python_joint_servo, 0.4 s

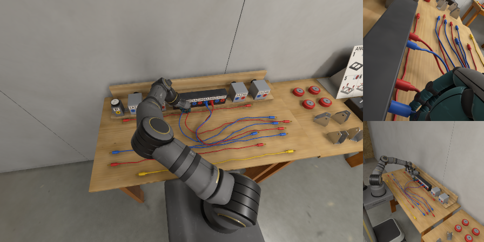R joints -57 67 -61 81 25 67 119, 526 57 906, 24 0 -97, -38 -92 -10, 0, tips 11 32 105, 21 43 105, 5 44 106. Torso joints 592. Base. Head -9 55. Camera 8 149 1553, 57 -9 -82, -15 -99 0
arm.servo_j([-0.997, 1.176, -1.067, 1.420, 0.430, 1.164, 2.083])
arm.gripper.move(0.000)
arm.move_thumb(0.011, 0.032, 0.105)
arm.move_index(0.021, 0.043, 0.105)
arm.move_middle(0.005, 0.044, 0.106)
torso.move(0.592)
base.move(0.000, 0.000, 0.000)
head.move(-0.151, 0.958)

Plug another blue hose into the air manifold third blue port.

arm.servo_j([-0.929, 1.215, -1.054, 1.305, 0.433, 1.201, 2.090])
arm.move_thumb(0.015, 0.054, 0.094)
arm.move_index(0.017, 0.034, 0.101)
arm.move_middle(0.004, 0.033, 0.099)
head.move(-0.150, 0.958)
